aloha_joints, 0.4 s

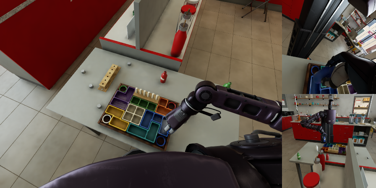R joints 14 69 -45 133 90 -68 -71, 231 -166 163, 0 0 -100, -45 89 0, 29, tips 12 18 104, 20 59 105, 4 59 105, -8 35 47, -18 35 43. Torso joints 846. Base. Camera 115 -13 699, 48 -7 -88, -15 -99 0
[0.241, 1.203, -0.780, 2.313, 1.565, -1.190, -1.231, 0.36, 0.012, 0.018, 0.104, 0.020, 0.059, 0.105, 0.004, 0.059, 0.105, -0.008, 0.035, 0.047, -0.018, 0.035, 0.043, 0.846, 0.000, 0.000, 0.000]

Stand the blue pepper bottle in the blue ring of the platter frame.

[0.329, 1.018, -1.047, 2.256, 1.377, -1.235, -1.285, 0.17, 0.014, 0.042, 0.097, 0.018, 0.047, 0.102, 0.004, 0.049, 0.101, -0.008, 0.035, 0.047, -0.018, 0.035, 0.042, 0.847, 0.000, 0.000, 0.000]
